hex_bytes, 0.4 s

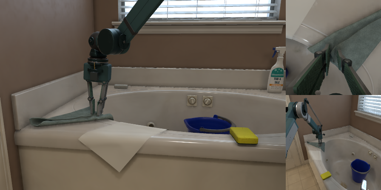R -211 310 1045, -8 100 1, -99 -8 13, 22. Camera 847, 0 23 97, 100 0 0

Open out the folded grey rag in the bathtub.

801809798800800800FFF
